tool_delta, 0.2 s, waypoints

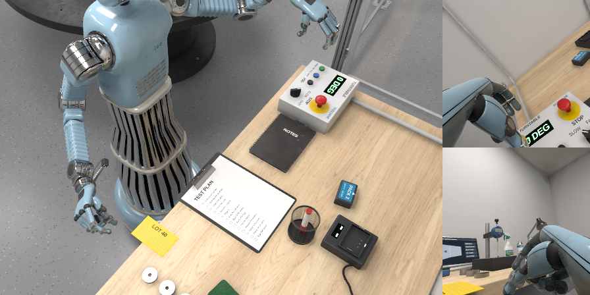R -343 1164 562, 75 49 -44, -10 -58 -81, 11, tips 17 63 127, 16 113 127, 7 69 81, -10 63 71, -21 61 62. L 306 935 1141, 0 100 0, -81 0 59, 84, tips 16 -39 127, 25 -139 128, 6 -139 127, -11 -140 122, -28 -143 106. Camera 1189, 0 81 59, 100 1 0

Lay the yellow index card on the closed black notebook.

R503480502495508484499t499501500i501499500m500500501r500500500l501500500 L500500500500500500501t500500500i500499500m500499500r500500500l500500500
